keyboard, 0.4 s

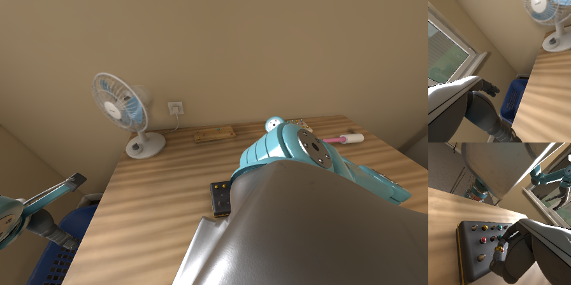R 157 492 325, -4 100 -4, -68 -6 -73, 2, tips 18 34 106, 19 58 108, 7 45 63. L -335 336 100, 0 100 0, 93 0 -38, 96, tips 15 12 123, 21 -106 124, 4 -106 125. Base. Head -68 42. Camera 562, 0 67 75, 100 0 0

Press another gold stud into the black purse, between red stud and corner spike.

R> a1 f10 w1 x2
